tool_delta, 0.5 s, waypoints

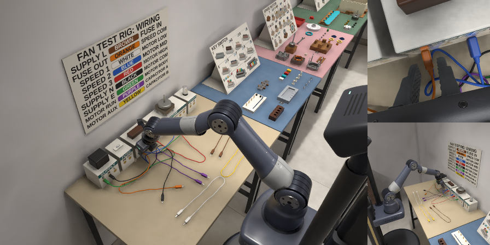R -192 1046 929, -31 92 24, 61 0 79, 26. Base. Camera 1906, 0 68 73, 100 0 0

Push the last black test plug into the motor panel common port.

R448463441531499428500 B500500500
